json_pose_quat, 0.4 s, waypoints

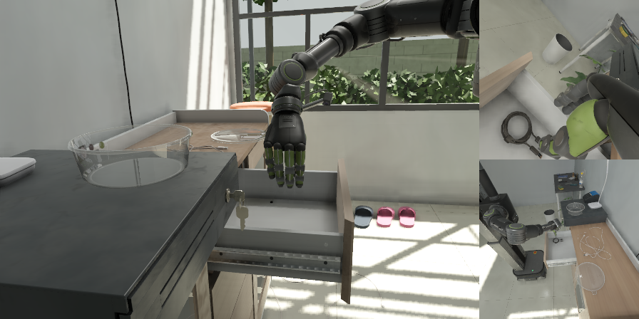R 431 -19 163, 0 0 -100, -8 100 0, 46, tips 16 19 114, 25 81 114, 6 81 114, -11 82 112, -28 82 97. Camera 377 673 409, 23 -93 -29, -97 -22 -4
{"arm": {"position": [0.431, -0.019, 0.163], "rotation": [0.000, -0.042, 0.999, 0.002], "gripper": 0.046, "thumb": [0.016, 0.019, 0.114], "index": [0.025, 0.081, 0.114], "middle": [0.006, 0.081, 0.114], "ring": [-0.011, 0.082, 0.112], "little": [-0.028, 0.082, 0.097]}}

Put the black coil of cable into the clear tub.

{"arm": {"position": [0.431, -0.020, 0.163], "gripper": 0.083, "thumb": [0.016, -0.002, 0.113], "index": [0.026, 0.101, 0.109], "middle": [0.006, 0.102, 0.115], "ring": [-0.012, 0.046, 0.068], "little": [-0.026, 0.042, 0.071]}}
